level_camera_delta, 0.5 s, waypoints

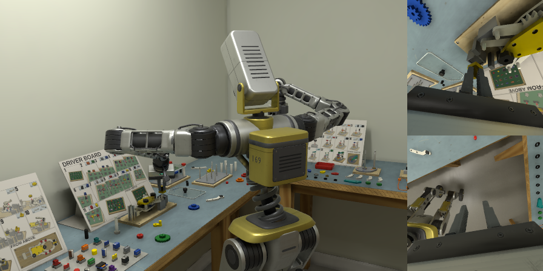R 342 308 1728, 0 100 0, 62 0 78, 33. L -198 539 1601, -6 89 45, -99 0 -13, 9. Base. Camera 629, 0 19 98, 100 2 0

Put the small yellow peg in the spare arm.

R500500500 L500511500500500500492 B500500500
